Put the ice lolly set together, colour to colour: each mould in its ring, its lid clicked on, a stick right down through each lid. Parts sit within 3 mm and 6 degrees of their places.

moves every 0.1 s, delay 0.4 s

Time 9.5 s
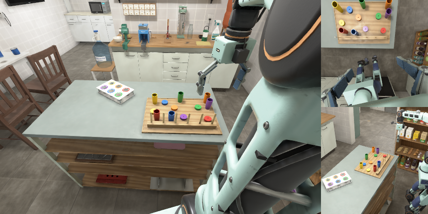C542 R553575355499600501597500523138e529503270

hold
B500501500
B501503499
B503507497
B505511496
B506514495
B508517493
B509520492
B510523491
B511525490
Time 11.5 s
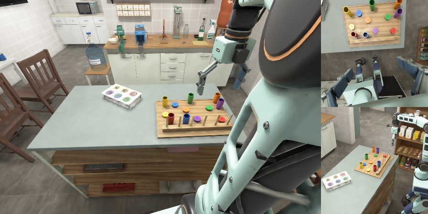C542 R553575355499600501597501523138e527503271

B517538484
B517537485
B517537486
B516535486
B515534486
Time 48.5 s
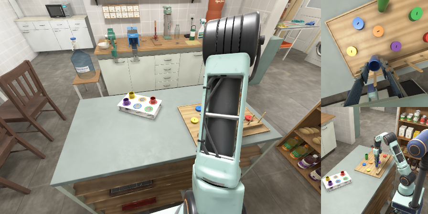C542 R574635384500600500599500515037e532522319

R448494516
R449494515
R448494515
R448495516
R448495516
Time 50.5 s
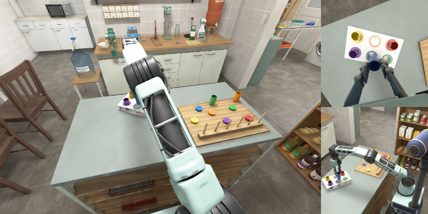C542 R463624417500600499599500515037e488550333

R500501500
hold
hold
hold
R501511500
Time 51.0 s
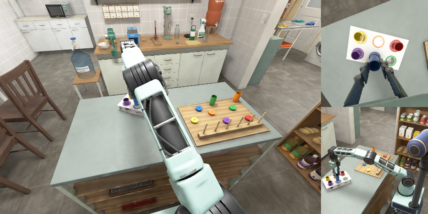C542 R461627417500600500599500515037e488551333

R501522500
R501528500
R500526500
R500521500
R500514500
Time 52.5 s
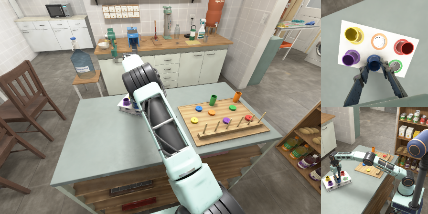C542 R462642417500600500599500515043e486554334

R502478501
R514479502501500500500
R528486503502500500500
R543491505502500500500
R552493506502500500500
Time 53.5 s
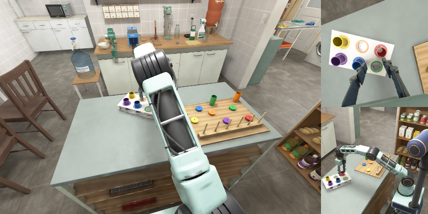C542 R479632419500600503599500515056e494544332

R556497506503500500500
R555497506503501500500
R556498507503501500500
R555499507503500500500
R556498507503500500500
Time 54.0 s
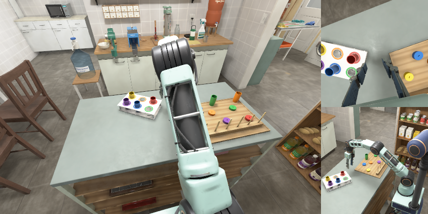C542 R510629423498600510599501515056e507537331

R555498506504500500500
R556499506504500500500
R555499507503500500500
R555499507503500500500e527513508
R556500507503500500500
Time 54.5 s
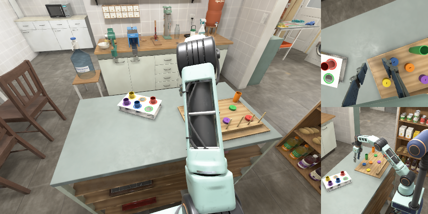C542 R544628427497599516599500514056e522536333

R555500506503500500500
R549502506503500500500
R538504505
R521505503501500500500
R506506501
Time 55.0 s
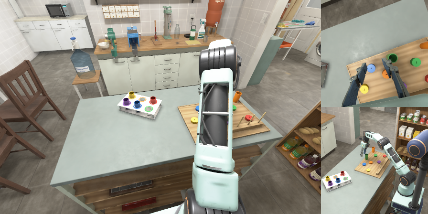C542 R575627430497598521599500515056e538542337

hold
R499502500
hold
hold
hold
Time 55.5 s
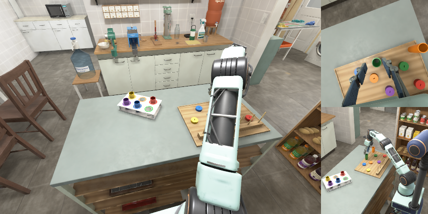C542 R588630432496597523599500515056e549550339

R503508500
R505516500
R504521500
R502521500
R500516500
R500511500
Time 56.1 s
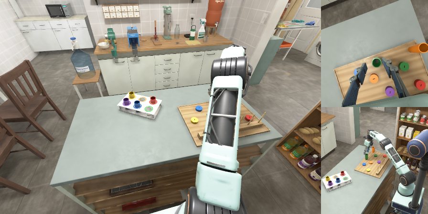C542 R588631432497597524599500515056e549550339

hold
R500502500
hold
R500500500500500500472
hold
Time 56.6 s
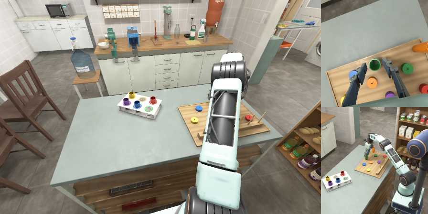C542 R589640432496597523599500515056e550553341

hold
hold
hold
hold
hold
hold
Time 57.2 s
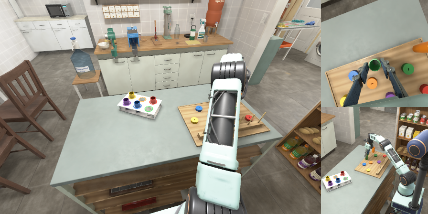C542 R589641432496597524599500515043e550553341

R497492499
R491485498
R476483495
R462486492
R452488490500500500500
R450490490
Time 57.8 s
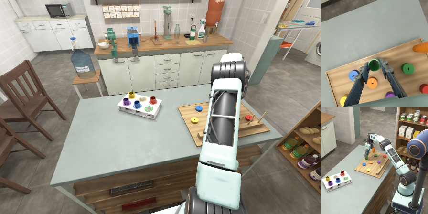C542 R589640432496597524599500515037e549552340

R450491490e468478488
R448492489
R449492489
R450493489
R449493490
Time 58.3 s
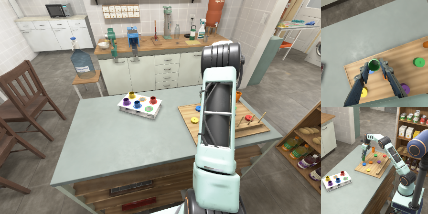C542 R569632428497597524599500515037e537538334

R448493490
R449494489
R450495489
R450494490500500500500
R449494490
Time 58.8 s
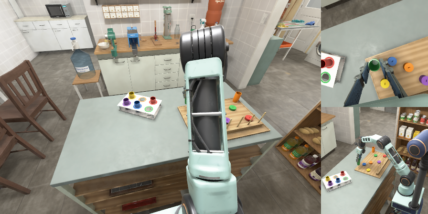C542 R541629422497597524599500515037e521529326

R449495489
R449496489
R450496490e477500489
R449496490
R456498491
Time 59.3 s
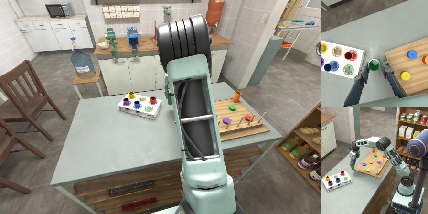C542 R513625416497597524599500514037e509524318

R466501493
R481505496
R493508499
R500508501
R501505501
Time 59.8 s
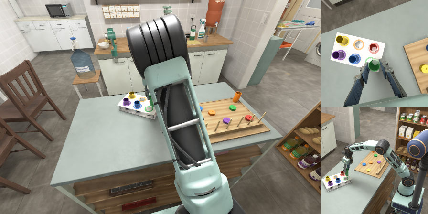C542 R487623411497597524599500514037e497523312

hold
R500501499
hold
hold
hold
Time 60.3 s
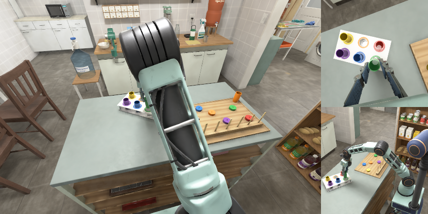C542 R480626410497597524599500514037e495524313

R501511501
R501522501
R501528501
R500526500
R500521499
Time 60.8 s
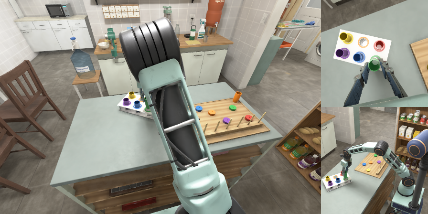C542 R480627410496597524599500515037e495524313

R500514499
R500507500
hold
hold
R500501500500500500519
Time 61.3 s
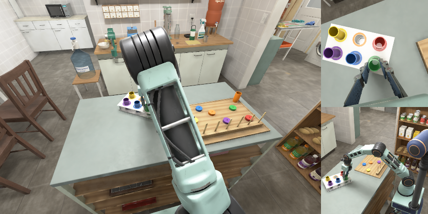C542 R481640410497597524599500514037e493528317

hold
hold
hold
hold
hold
R500493500
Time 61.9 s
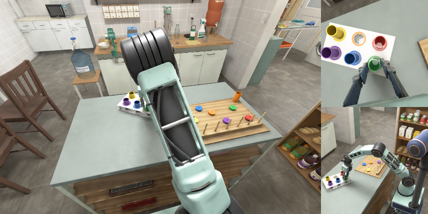C542 R481641410496597524599500514045e493529318

R500482500
R505478501501501500500
R515483503501503500500
R529489506501504500500
R543493509502504500500
R550494511502505500500
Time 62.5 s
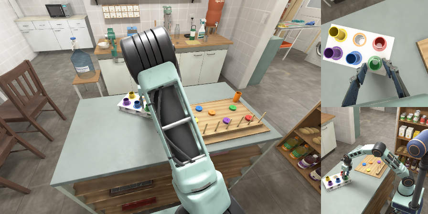C542 R481638410496597524599500514056e494528316

R552495511502505500500
R552496511503505500500
R553497511503506500500e516499506
R551497510503507500500
R552498511503507500500
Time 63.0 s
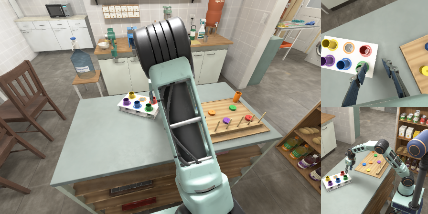C542 R498631413498596527600500507056e501524316

R554498511503506500500
R553497511503506500500
R552498511503507499500
R551498511503507499500
R551498511503507499500
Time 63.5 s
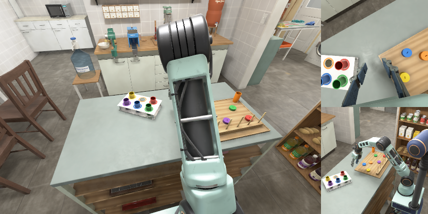C542 R527630419501595532600500496056e512524319

R552498510503507499500
R551498510504506499500
R553499511504506499500
R552499511503507499500
R551499511503507499500e519516512
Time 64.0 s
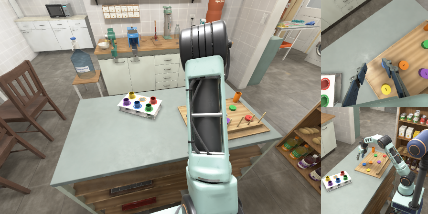C542 R553629425505593536599500485056e523527325

R552499511503506499500e520518512
R553499511503506498500
R553499511504506498500
R552499511504506499500
R552500511503506499500
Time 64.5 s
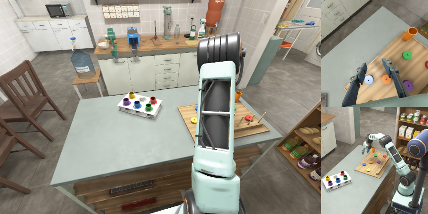C542 R582628431511591540596500472056e535534331

R552501511503506498500
R548502510503505498500
R543502509502504499500
R530504506502502499500
R513506503
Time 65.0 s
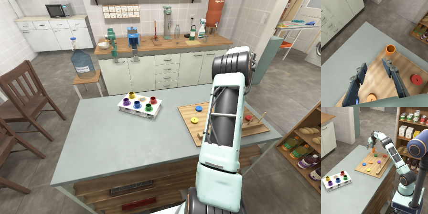C542 R614627437518588543592500461056e550548337

R502503502
R499503501
hold
hold
hold
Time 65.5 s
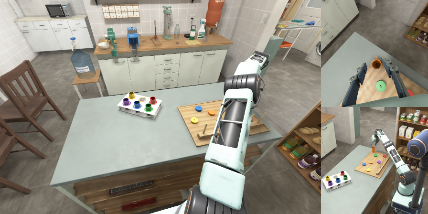C542 R632629441522587544590500456056e564563340

R502507500503500498500
R504515500506500497500
R503520499505500498500
R501521499
R500518500
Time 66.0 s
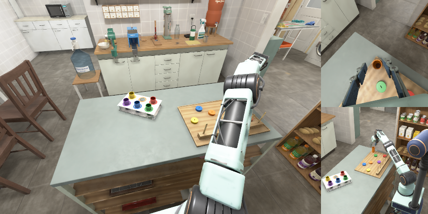C542 R632630441522587545590500456056e563563340

R499513500
R500507499
R500503500
hold
R500500500500500500472
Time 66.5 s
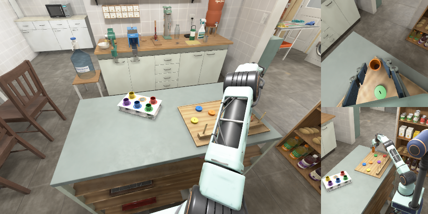C542 R634639441525583550590500455056e562561339

hold
hold
hold
hold
hold
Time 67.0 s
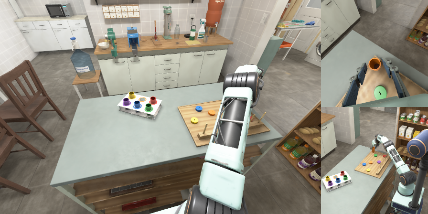C542 R634642441525583550589500455056e562561340

hold
hold
R495492500
R487484499
R471481499
R457484498
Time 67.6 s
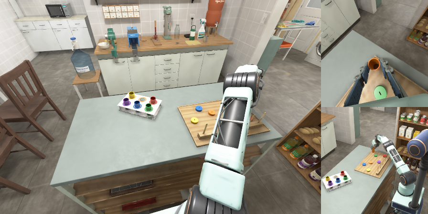C542 R634642441525583550589500455037e562561340

R448486498
R446486497e458473495
R447488497
R446489497
R446489497
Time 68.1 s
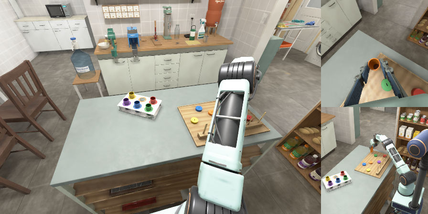C542 R622635440525583551589500455037e553551338

R445490498
R445491498
R445491498
R445491497
R446492497
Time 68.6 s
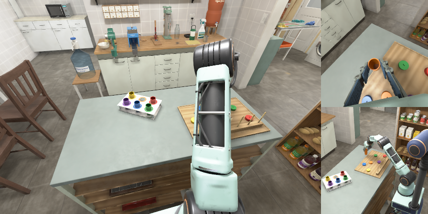C542 R592628439525583551589500455037e532537334

R445492498
R444492498
R445493498e462502488
R446493498e463504488
R444494498e467504488
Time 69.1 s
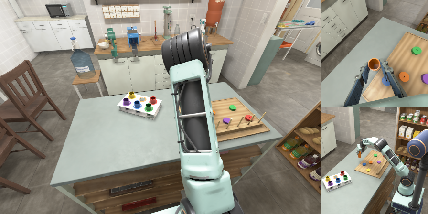C542 R562623437525583550589500455037e512531327

R446494498
R444495498
R445496497
R445497498
R444497498
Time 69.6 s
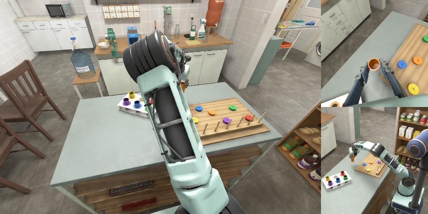C542 R532619436525583550589500455037e493532321

R444499498
R445500498
R446503499501500500500
R447507498
R453515498500500500500
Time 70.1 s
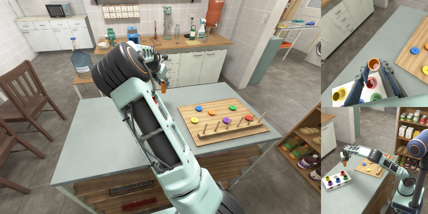C542 R501617435525583550590500455037e478536315

R467520499
R482519500
R495512500
R500507499
R501504500
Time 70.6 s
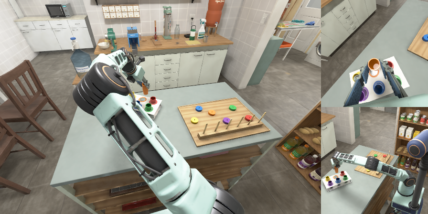C542 R472620433525583550589500455037e467546313

R500502500
hold
R500500500
hold
hold
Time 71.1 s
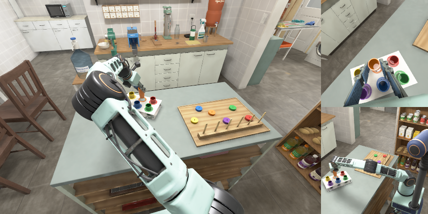C542 R467627433525583550589500455037e465550313

R500495499
R499492498
R499497498
R499506500e496505499
R499508501
R500504500
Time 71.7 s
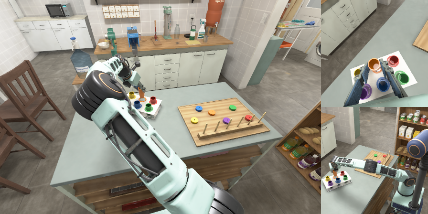C542 R467626433525583550589500455037e465550313

R500502500
R500501500
hold
hold
hold
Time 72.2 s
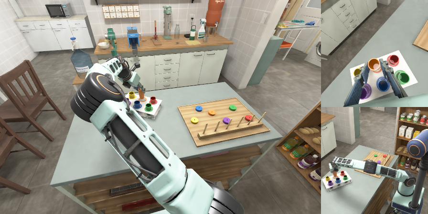C542 R467627433525583550589500455037e464551313

R500511501
R501523502
R501528501
R500527500
R500520500
R500515500
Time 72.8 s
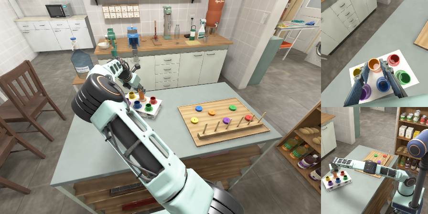C542 R467631433525583550589500455037e463552313

R500507500
hold
hold
R500501500500500500519
hold
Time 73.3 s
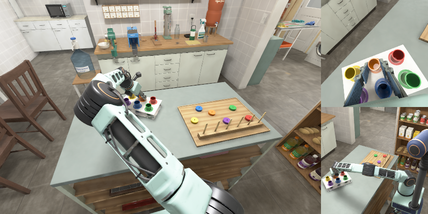C542 R467642433525583550589500455037e462557315

hold
hold
hold
hold
R500493500
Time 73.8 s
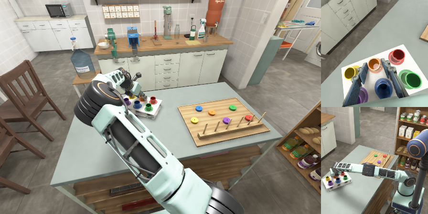C542 R467642433525583550589500455048e461557315

R500481500500499500500
R505475498499497500506
R516478496498495501500
R530485494497493501500
R543491492496490501500
R549496490496489502500
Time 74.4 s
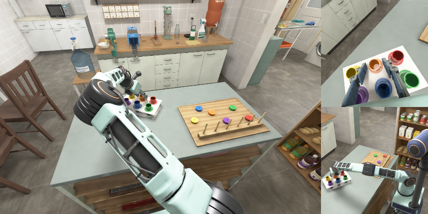C542 R467639433525583550590500456056e462555314

R551499489496488502500
R551502489495488501500
R551503489495488501500
R551504490494487501500e548482508
R551504490494487501500e547487508
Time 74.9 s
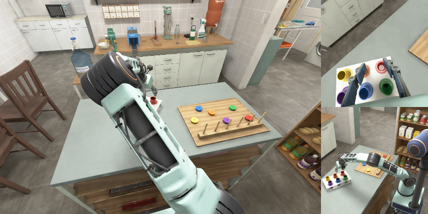C542 R485631430515586549595500470062e476538314

R550505489495487501500e546490508
R552505489495486500500
R552505489495486500500
R550507490494487500500
R551507490495487499500
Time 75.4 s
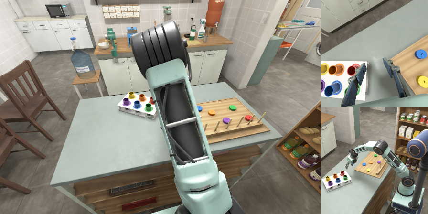C542 R513632424503590543600500493062e502526318

R551507489495487499500
R551508488495488499500
R551508490496488499500
R551509490496488499500
R552509490496489499500
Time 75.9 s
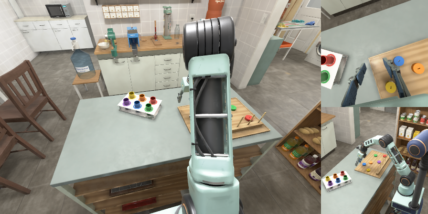C542 R538635419494593535599500516062e524525322

R547510491497491499500
R539510492498493498500
R525509494498495498500
R511508498
R502506500
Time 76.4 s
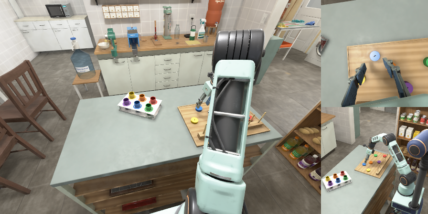C542 R569640412489596525591501541062e542531326

R500503500
hold
R500500500
hold
hold
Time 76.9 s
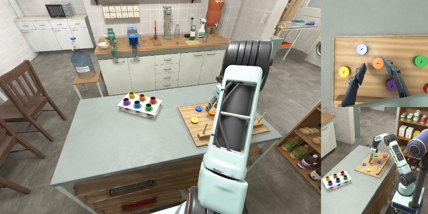C542 R581645410488597521588500548062e549535329

R504509503
R508518505e505514510
R507520503e504513509
R502514501
R500507500
hold
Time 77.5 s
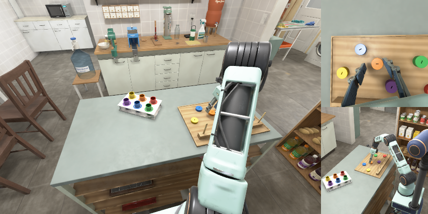C542 R582648411489597521588500547062e550536330

R500500500
R499500499500500500466
hold
R500500500
hold
